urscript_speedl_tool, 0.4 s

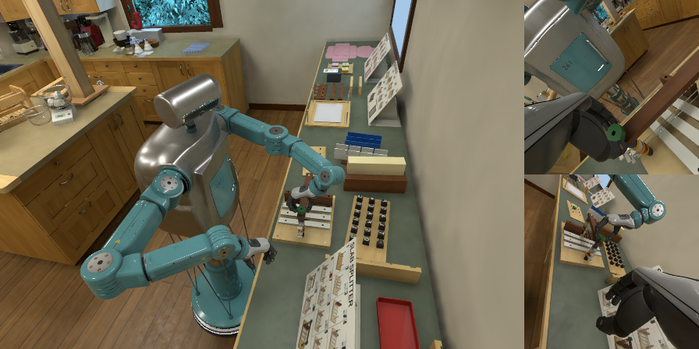R -84 819 562, 0 100 0, 87 0 50, 33, tips 15 23 124, 22 70 125, 4 71 125. L 74 851 815, -1 100 0, 96 1 -30, 30, tips 16 -25 124, 21 -70 125, 4 -69 125. Base. Camera 1893, -6 63 77, 100 9 0

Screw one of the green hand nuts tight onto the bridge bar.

speedl(in_tool([0.000, 0.000, 0.000, 0.00, 0.00, 0.00]), a=5) # right
rq_move(169) # right
set_thumb([0.000, 0.000, 0.000]) # right
set_index([0.000, 0.000, 0.000]) # right
set_middle([0.000, 0.000, 0.000]) # right
speedl(in_tool([0.000, 0.000, 0.000, 0.00, 0.00, 0.00]), a=5) # left
rq_move(131) # left
set_thumb([-0.001, 0.027, 0.000]) # left
set_index([0.000, -0.027, 0.000]) # left
set_middle([-0.001, -0.029, 0.000]) # left
set_base([0.000, 0.000, 0.000])
